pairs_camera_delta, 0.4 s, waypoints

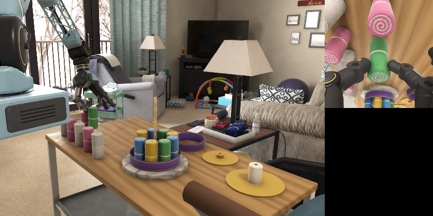R -335 -1 1393, 22 98 -3, 77 -15 62, 28, tips 0 -26 176, 30 95 177, 0 25 178, -30 103 173. Camera 473, 1 -97 -24

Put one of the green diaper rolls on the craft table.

position x=+1 y=+27 z=+6 rotation rx=+0.4 ry=-0.1 rz=+0.1 grip=-14 thumb thumb_x=+0 thumb_y=+8 thumb_z=-2 index index_x=+0 index_y=+0 index_z=+0 middle middle_x=+0 middle_y=-14 middle_z=-4 ring ring_x=+0 ring_y=+5 ring_z=-4
